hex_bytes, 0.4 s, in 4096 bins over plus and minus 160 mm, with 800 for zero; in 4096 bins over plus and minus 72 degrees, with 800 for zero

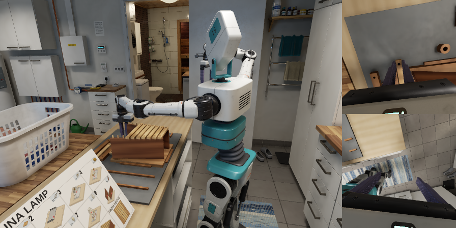R 261 325 1635, 0 100 0, 60 0 80, 128. L -324 610 1312, 0 100 0, 97 0 -24, 20. Base. Camera 647, -1 33 94, 100 3 0

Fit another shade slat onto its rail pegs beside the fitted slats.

8008008008008008000007EF831452800800800EC7800800800
